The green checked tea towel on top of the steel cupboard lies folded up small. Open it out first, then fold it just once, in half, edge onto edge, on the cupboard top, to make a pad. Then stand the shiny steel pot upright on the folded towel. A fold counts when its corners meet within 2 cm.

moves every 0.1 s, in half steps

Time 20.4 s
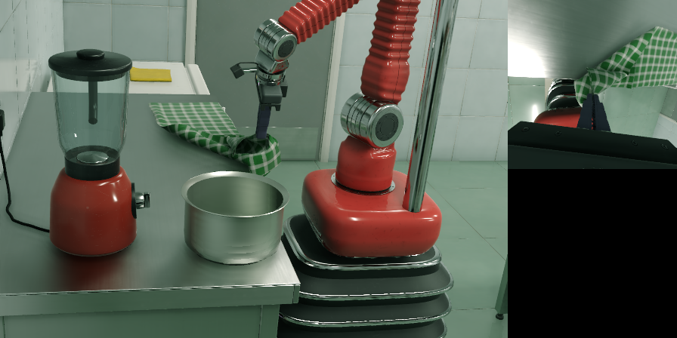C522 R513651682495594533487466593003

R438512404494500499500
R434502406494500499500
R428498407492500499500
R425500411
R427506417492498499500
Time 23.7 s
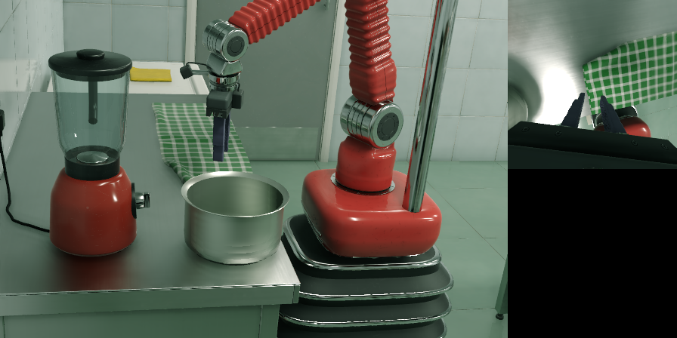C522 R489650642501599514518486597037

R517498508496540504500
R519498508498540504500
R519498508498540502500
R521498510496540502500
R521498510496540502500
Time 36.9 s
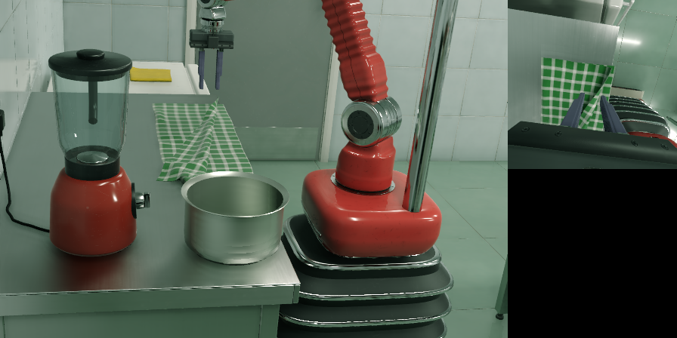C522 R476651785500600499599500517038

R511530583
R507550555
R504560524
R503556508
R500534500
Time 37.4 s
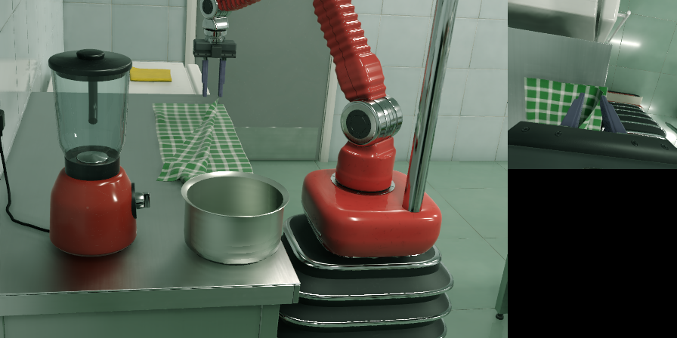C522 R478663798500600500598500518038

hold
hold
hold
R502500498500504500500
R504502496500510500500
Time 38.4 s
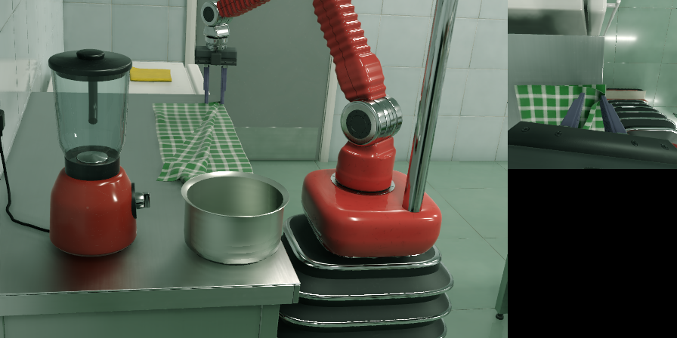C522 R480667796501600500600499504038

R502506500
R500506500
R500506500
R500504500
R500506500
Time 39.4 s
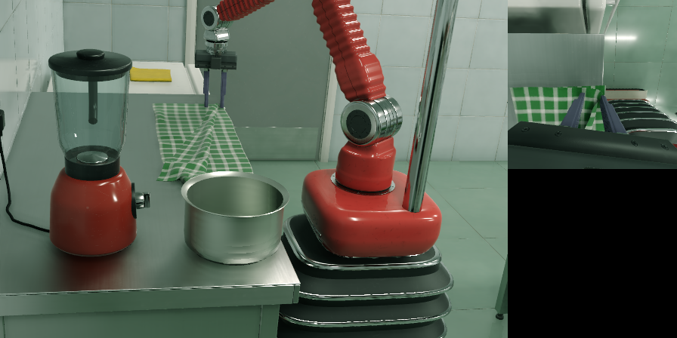C522 R480670796501600500600499503038

hold
R500498500
hold
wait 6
R502500500500498500500
hold
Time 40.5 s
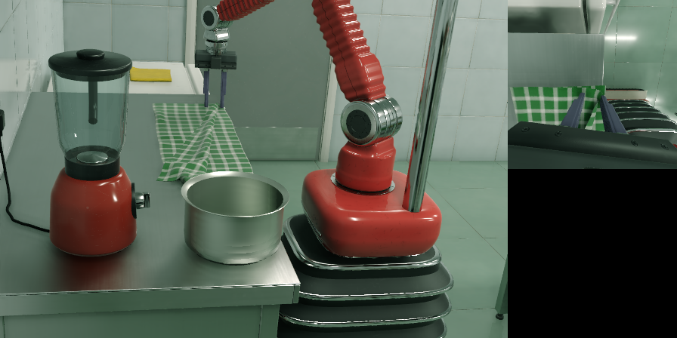C522 R480670797501600500600499504038

R502500500
R500500500500500500490
R496500500500500500490
R494500499500500500490
R492500501
R492500501500500500490
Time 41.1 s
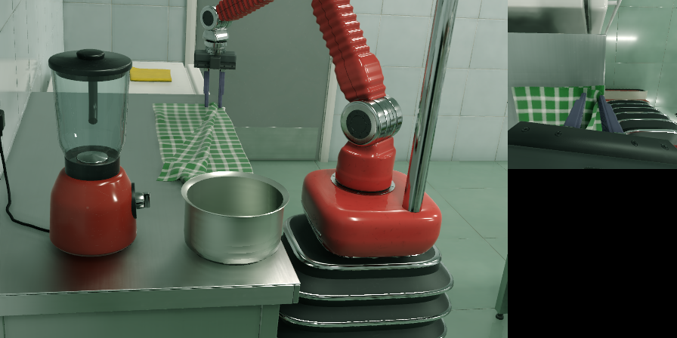C522 R479670797501600500600499504028

R492500499500500500490
R490500499500500500490
R490500499500500500490
R492500499500500500490
R492500499500500500491
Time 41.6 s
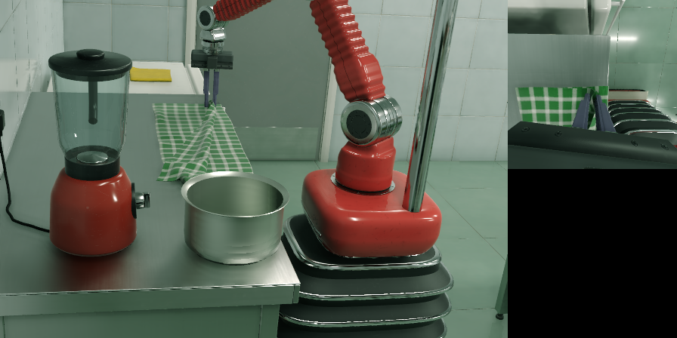C522 R476670796501600500600499504011

R494500499500500500494
hold
hold
hold
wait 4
R494480497
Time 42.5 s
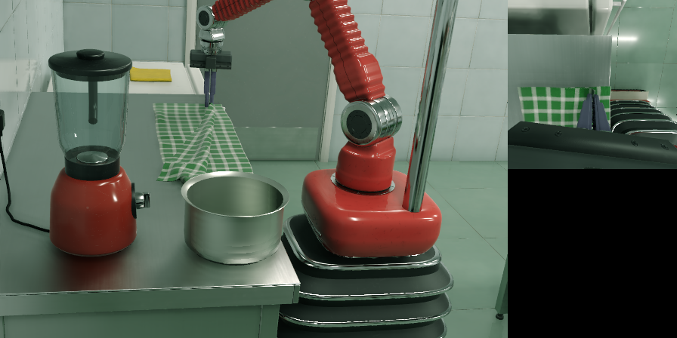C522 R475670796501600500600499504003

R488464497
R484452497
R486458497
R490472497
hold
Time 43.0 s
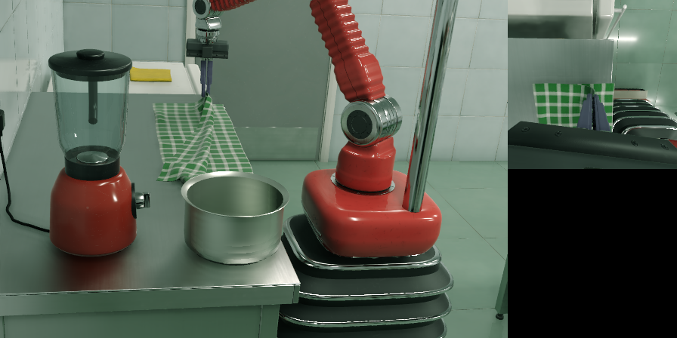C522 R472661795501600500600499504003

hold
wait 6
R486472497
R468446493498500500500
R447428489
R433430486
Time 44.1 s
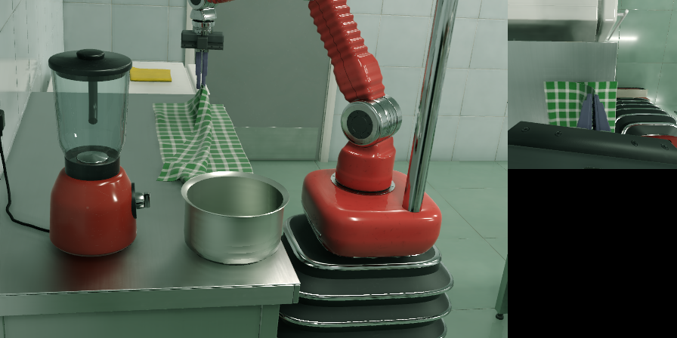C522 R468655795501600500600499504003

R419436483
R411448480
R403464480
R400478477
R397492479500500502500
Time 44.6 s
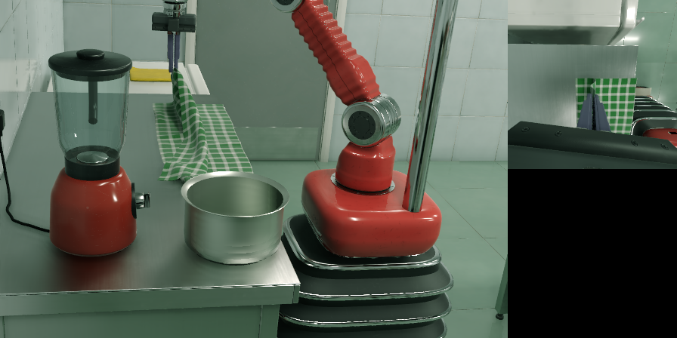C522 R444641789501600500600499504003

R397506479502500504500
R397520479503500506500
R399530479503500508500
R405544480505500512500
R411554480505500514500
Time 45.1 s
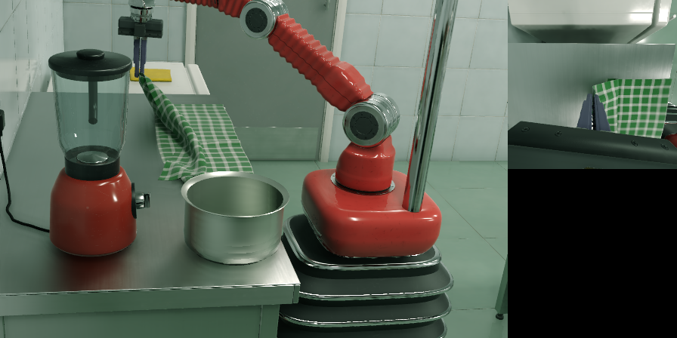C522 R419647784496600502600504504003

R421566483507500515500
R429574486505500512500
R447570489503500510500
R462558493501500508500
R480532496
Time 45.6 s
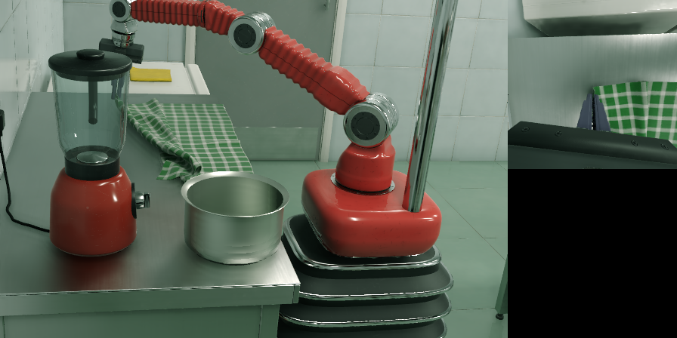C522 R404663781488599505599512504003

hold
hold
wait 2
R500498500
hold
hold
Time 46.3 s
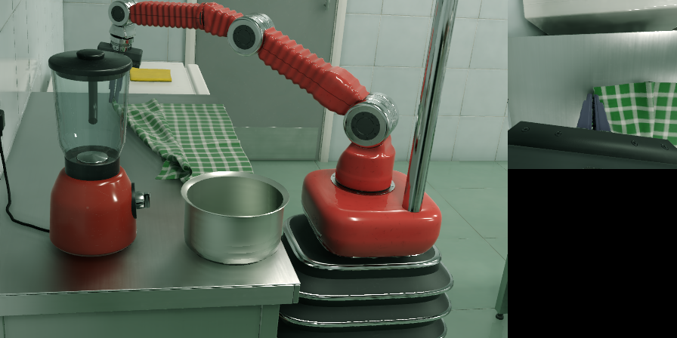C522 R402666780486599505599513504003

hold
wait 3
R498496500500500500521
R494496499500500500540
R490496499500500500540
R490494499502500500540
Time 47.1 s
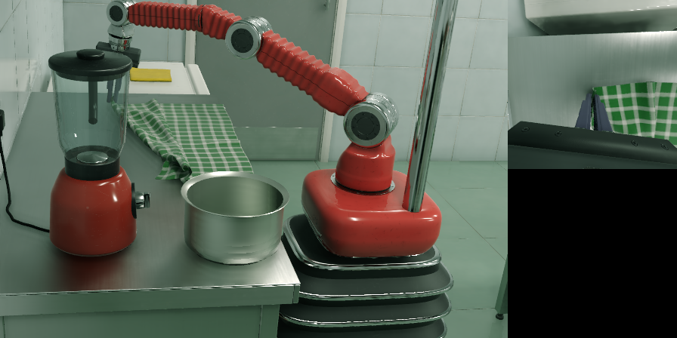C522 R401666780487599505599513504007

R490492499502500500537
R492486497
R494466499500500504500
R498442496501500506496
R508428481501500506500
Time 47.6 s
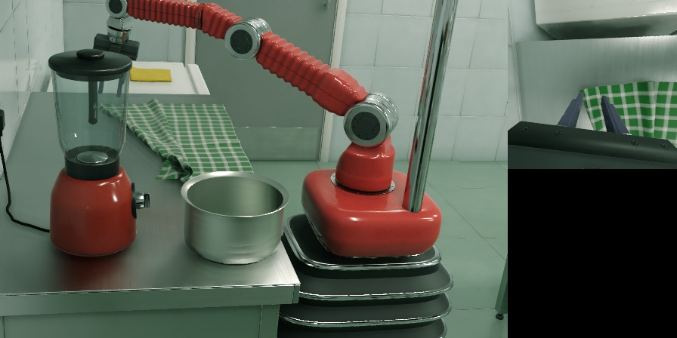C522 R399658780484598507599516504044

R518432455502502504500
R532450428
R540476407500504498500
R547492398498506496500
R545496393497506494500
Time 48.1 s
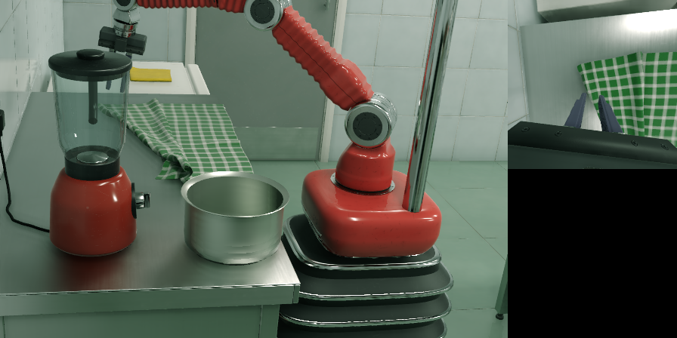C522 R407650762484598508599516501030

R547496394497504494500
R547498392497504494500
R547498392496506496500
R547498392496506496500
R547498392496504496500
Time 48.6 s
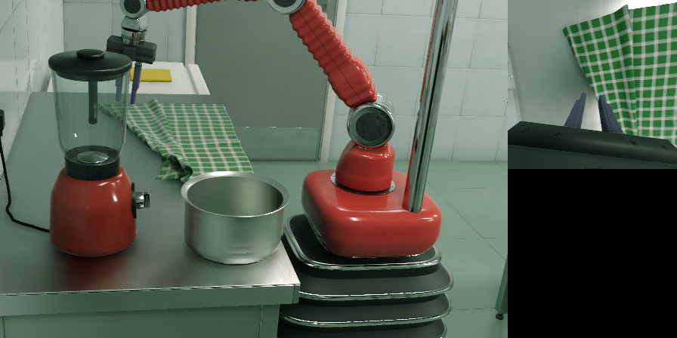C522 R420650732488599506599512496030

R547496392497504494500
R545496391497506494500
R545496391497506494500
R547498394496504496500
R547498394496504496500
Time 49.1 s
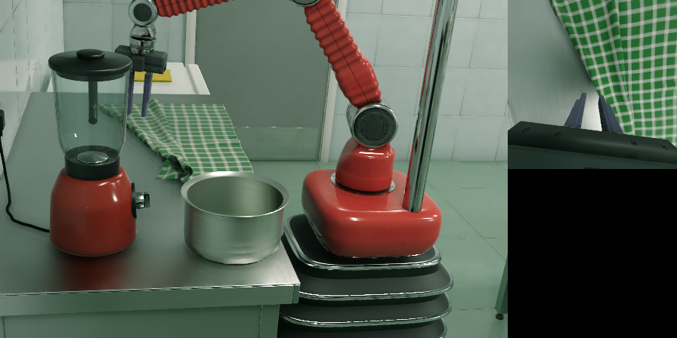C522 R430650708492600504599508492030

R547496392496506496500
R545496391497506494500
R545498393497504494500
R545498393497504494500
R547496392494506496500
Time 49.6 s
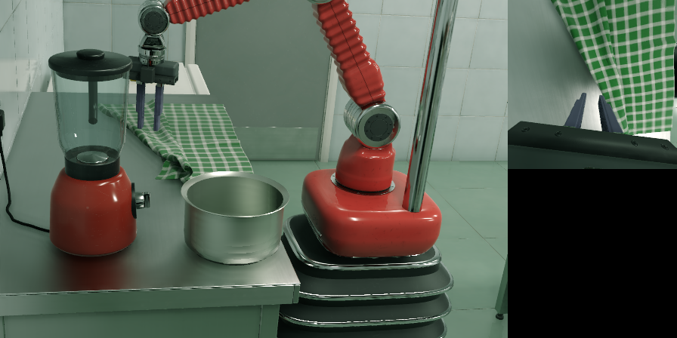C522 R443650678497600503599503487030

R547498392494506496500
R545502393496506496500
R543510397497504494500
R535528421496504496500
R525548448
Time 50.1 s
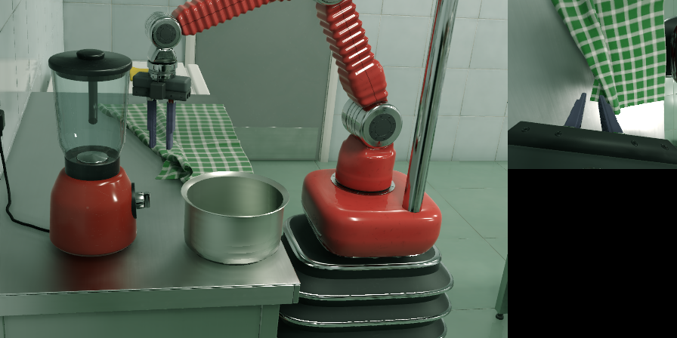C522 R453654655500600500598500483030

R512560475
R505556490
R502536500
hold
hold
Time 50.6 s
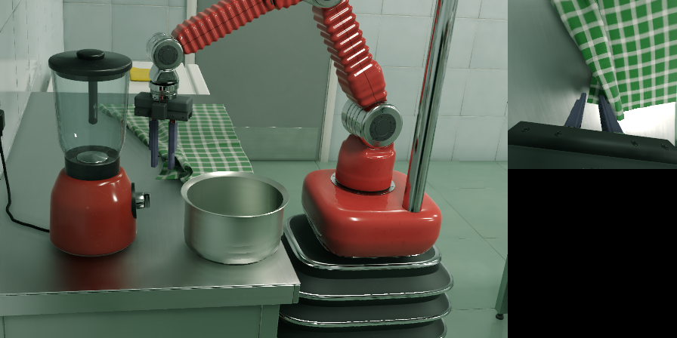C522 R454664652501600499598499482030

hold
R500500500
R502504500500502500500
R502508500500504498500
R504510500502504498500
R502510500502504500500
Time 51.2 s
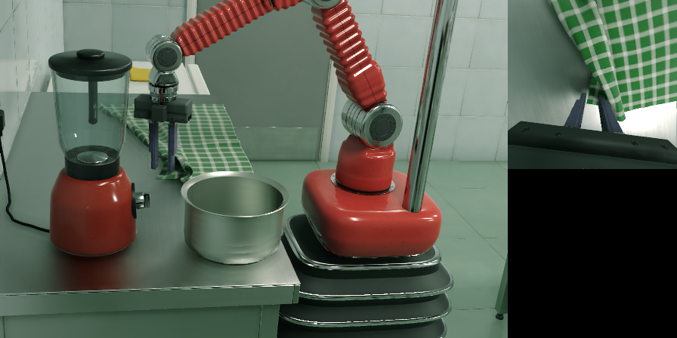C522 R454666652501600500598499481030

R502508500
R500504500
R500504500
R500504500
R502506500
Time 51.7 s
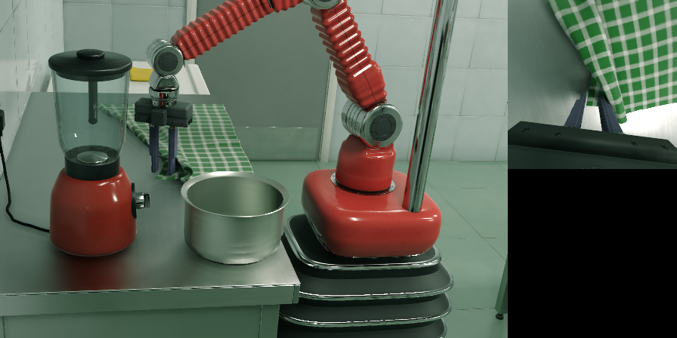C522 R454668652501600500598499480030

R502506500
R502506500
R500506500
R500506500
R500506500
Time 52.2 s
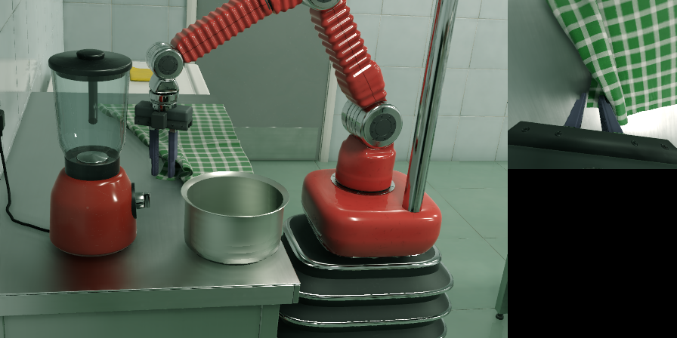C522 R454670652501600500598499480030

R502506500
R500498500
hold
R500498500
hold
hold
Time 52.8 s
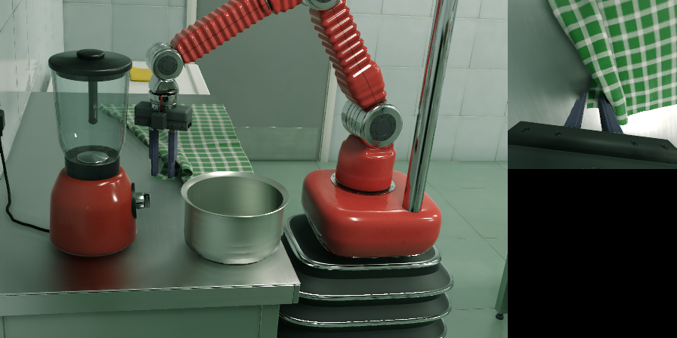C522 R454670652501600500598499480030

hold
R502498500
R504500500498502500500
hold
R502502502
R502502500500500500493
R506500501
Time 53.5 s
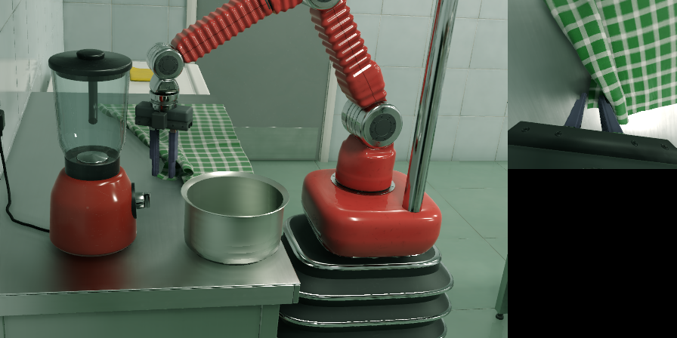C522 R455670652501600499598499479030

R508500499500500500486
R510500499
R508500499500500500481
R508500499
R508500499500500500495
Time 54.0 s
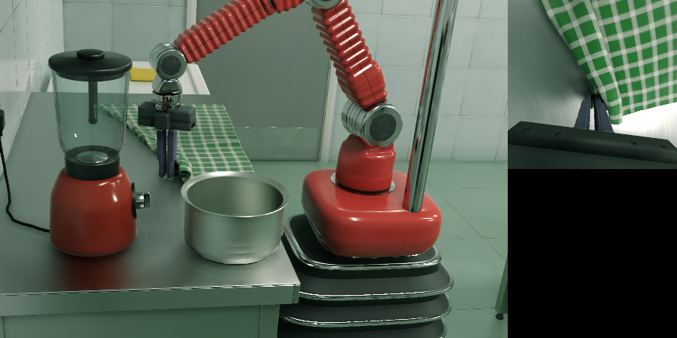C522 R457670652501600499598498479008

R510500497
hold
hold
hold
R502498500
hold
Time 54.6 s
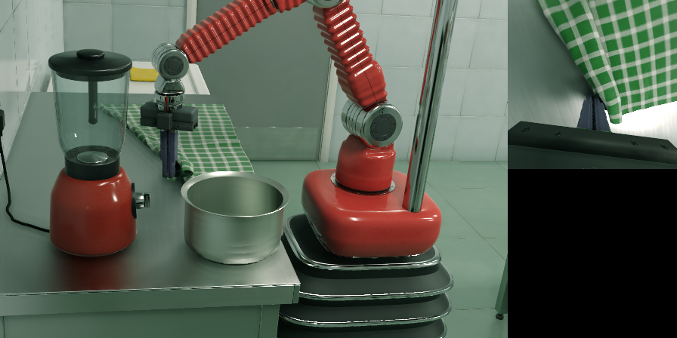C522 R458670652501600499598498479003

hold
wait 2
R495474494502496502500
R487446487502494502500
R480418480502492502500
R476410478500492502500
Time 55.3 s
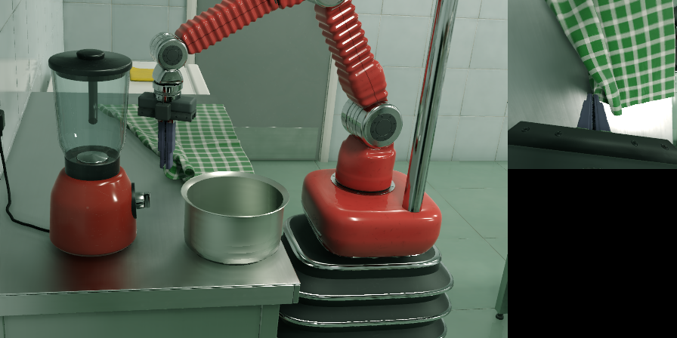C522 R456661650500600500598500482003

R468406473500492502500
R460410472500492500500
R448416469500490500500
R440424469500488500500
R429438466500488500500
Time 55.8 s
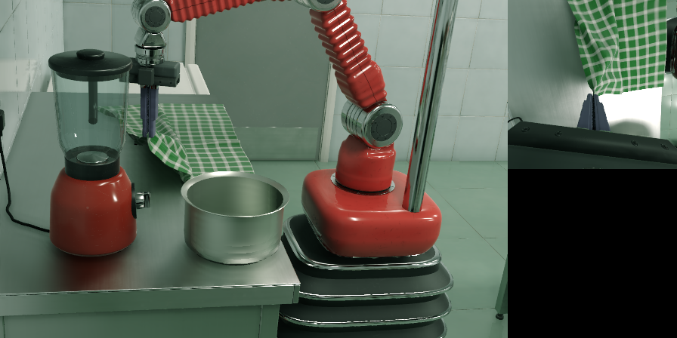C522 R445640642499600500600501490003

R419458465500488500500
R412484468500488500500
R410508472500488500500
R412536478500488502500
R417556483500488502500
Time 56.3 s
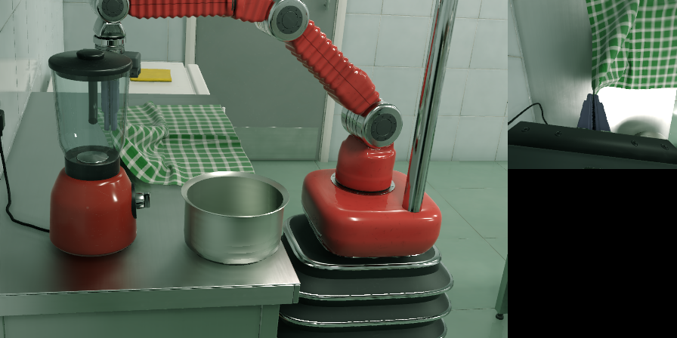C522 R426636635500600501600500499003

R429572490498488504500
R440582495498490504500
R452586500500490504500
R460590503500490502500
R470578503500492502500
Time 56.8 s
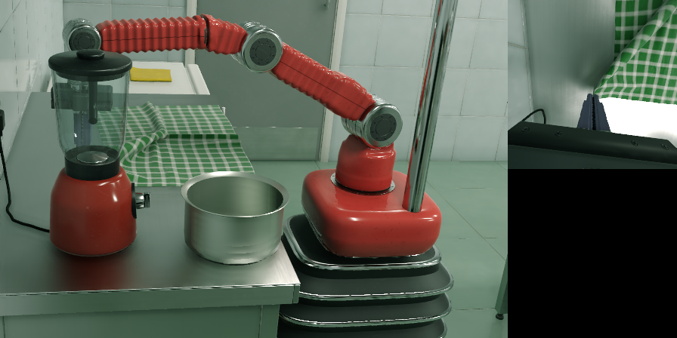C522 R409658634498600500599502510003

R478560504500494502500
R488532501
hold
hold
hold
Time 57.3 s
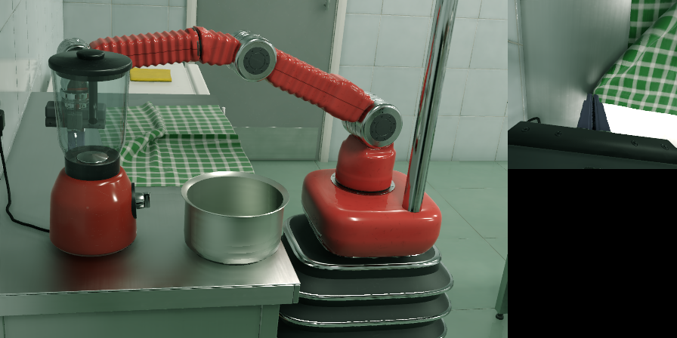C522 R406666634498600500599502513003

hold
hold
R498498500500500502522
R494498499500500502540
R490496497500500500540
R490496497500500500540
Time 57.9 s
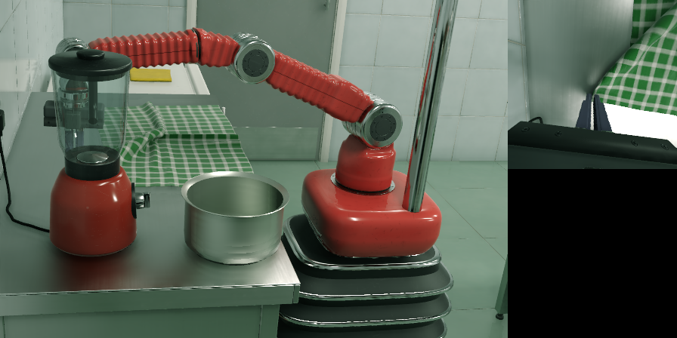C522 R404666634497600500599503513011

R490496499500500500538
R492488499
R494466499498500502500
R500442502497500506505
R500428520497496508500
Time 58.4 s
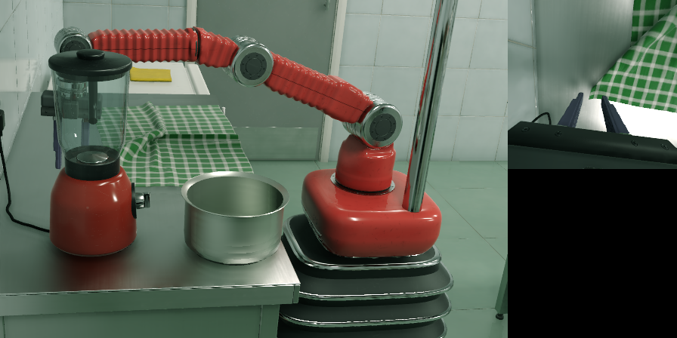C522 R403659634495600499599505513044

R499436540499488508500
R496454568501476508500
R497474586503466506500
R495490604506462504500
R495496610506460504500
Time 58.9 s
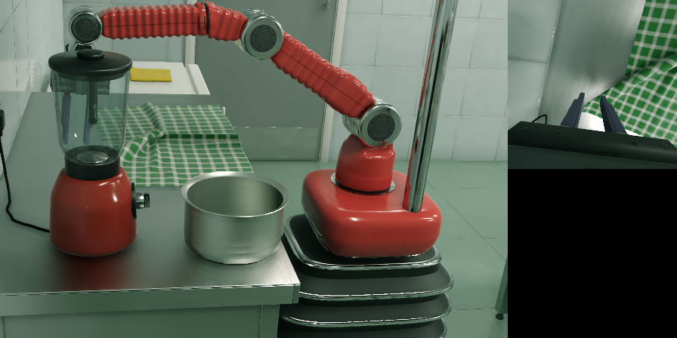C522 R402651654490599499592510537038

R494496614505460506500
R494498614507460507500
R494498612508460505500
R495498610508460505500
R494496612505462506500
